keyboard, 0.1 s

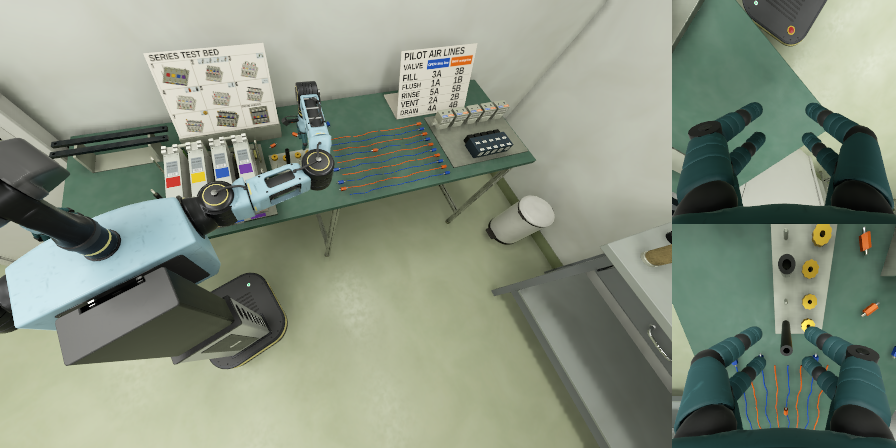R -47 810 753, -1 100 -1, -30 1 95, 42, tips 19 -30 131, 19 29 131, -19 28 131, -19 -29 131. L -751 800 315, 0 100 0, -42 0 -91, 43, tips 19 29 131, 19 -30 131, -19 -29 131, -19 29 131. Base. Camera 966, 8 90 43, 100 -9 0

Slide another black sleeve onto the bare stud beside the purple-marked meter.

R> x1 L> x1
